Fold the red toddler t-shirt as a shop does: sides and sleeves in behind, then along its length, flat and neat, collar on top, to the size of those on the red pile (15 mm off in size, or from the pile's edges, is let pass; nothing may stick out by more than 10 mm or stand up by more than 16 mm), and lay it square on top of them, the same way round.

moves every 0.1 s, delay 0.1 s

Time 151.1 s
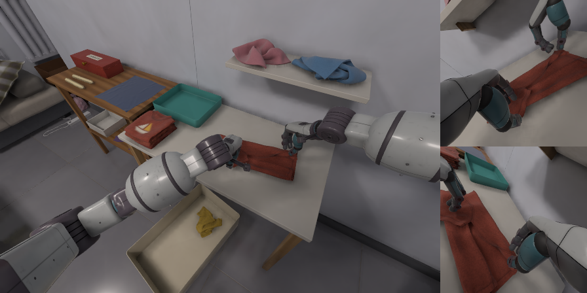C548 R570642373500600500477500597015t521540653i530576655m506576654e649555263 L512650365505599515468516406038t522471653i530413654m506413654e399629285 E512548

L500506500
L500507500
L500507500
L500506500
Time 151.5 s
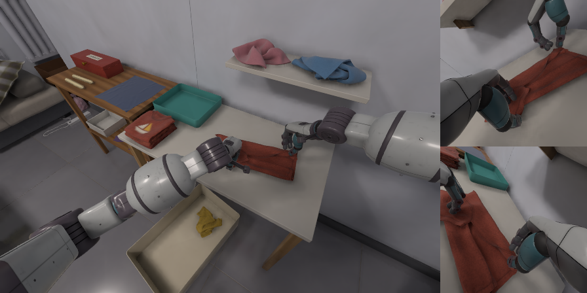C548 R570642373500600500477500597015t521540653i530576655m506576654e649555263 L512653365505599515468515406038t522471653i530413655m506413654e399630283 E512548

L500505500
L500504500
L500504500
hold
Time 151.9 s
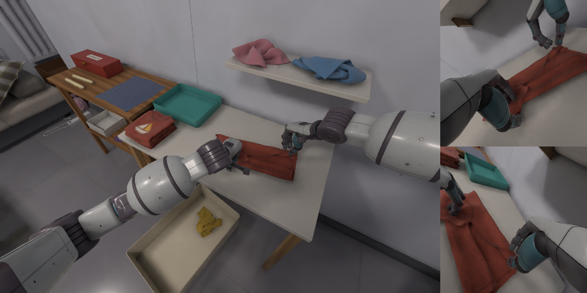C548 R571642373500600500477500597015t521540653i530576654m506576654e649555263 L512654365505599515468516406038t521471653i530413655m506413654e399630283 E512548

hold
L500504499t500499500i500502500m500503500
L499504498500500500500t500496500i500505500m500505500
L499504497499500500500m500505500
L499504498i500505500m500505500
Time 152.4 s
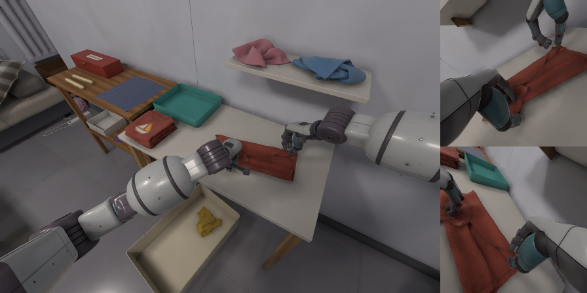C548 R570642373500600500477500597015t521540653i530576655m506576654e649555263 L512654364505599514468515406031t521468653i530416655m506417655e399630283 E512548

L500504499t500498501i500505500m500504500
L500504499500500501500t500498501
Lt500497501i500503500m500502500
Lt501495499i500504499m500503499
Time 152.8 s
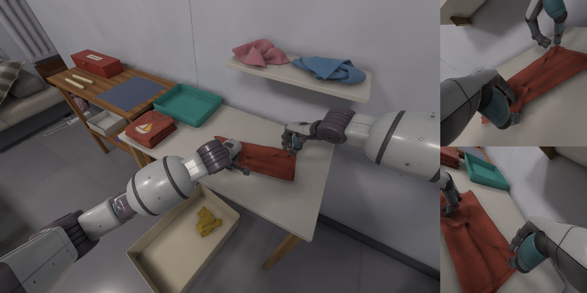C548 R571642373500600500477500597015t521540653i530576655m506576654e649555263 L512654363504599513468514406024t521465653i530421655m506421655e399630283 E512548

Lt502484496i500512497m500507498
Lt503477493i499515495m500509497
Lt502485495i499511497m500506498
Lt501494498i500506498
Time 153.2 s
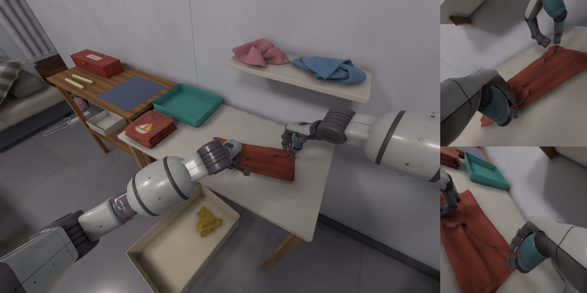C548 R570642373500600500477500597015t521540653i530576655m506576654e649555262 L512655363504599513468514406002t522451650i530429653m506428652e399630283 E512548

Lt501493498i500507498m500503500
L499502499t502482493i500515495m501506498
L499502498499500500500t503477490i499518493m501508497
L499502498t503477490i499519493m501508497
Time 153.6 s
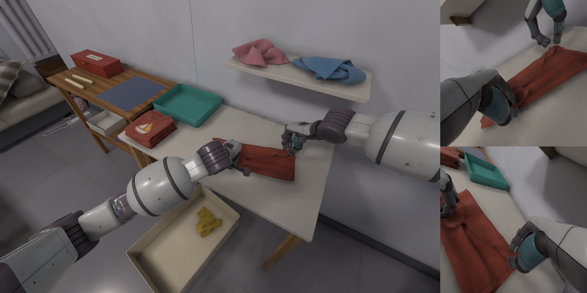C548 R570642373500600500477500597015t521540653i530576655m506576654e649555263 L512655363504599513468514406000t522450650i530430653m506431652e399630282 E512548

L498503498t504477490i499519492
L498503498499500501500i500520492m500506498
L499503497t504476490m500507498
Li500521492
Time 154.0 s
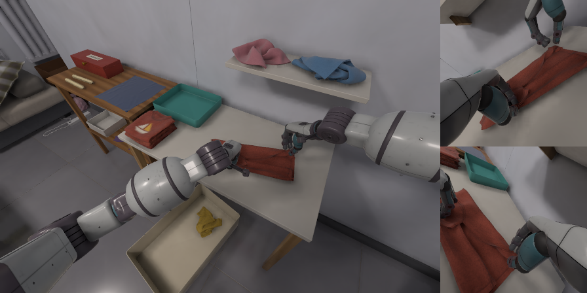C548 R570642373500600500477500597015t521540653i530576655m506576654e649555263 L511655363504599513468513406000t521449650i530430654m506433652e399630282 E512548

L499503499499500500500t504476489i499521491m500508497
Lt504475489i498522491
L500504499m500508497
hold
L500502499t504475489m501508497
